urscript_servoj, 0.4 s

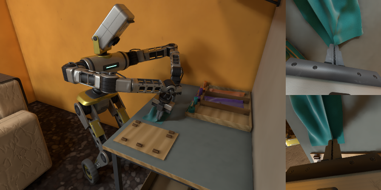R joints 91 -6 -101 54 111 -90 -48, 451 61 775, -26 -2 -96, 92 29 -26, 2. L joints 109 60 -119 113 97 -76 -62, 389 267 774, -6 -2 -100, -93 37 5, 2. Torso joints 260. Base. Camera 992 -586 1321, -65 63 -44, 70 72 -1
servoj([1.5934, -0.1091, -1.7694, 0.9378, 1.9290, -1.5776, -0.8453]) # right
rq_move(251) # right
servoj([1.8949, 1.0532, -2.0740, 1.9759, 1.6918, -1.3293, -1.0894]) # left
rq_move(250) # left
set_torso([0.260])
set_base([0.000, 0.000, 0.0000])

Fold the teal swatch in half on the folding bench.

servoj([1.5719, -0.1361, -1.7760, 0.8728, 1.9102, -1.5712, -0.8817]) # right
rq_move(255) # right
servoj([1.8732, 1.0410, -2.0800, 1.9573, 1.6580, -1.3065, -1.1070]) # left
rq_move(255) # left
set_base([0.000, 0.000, -0.0001])
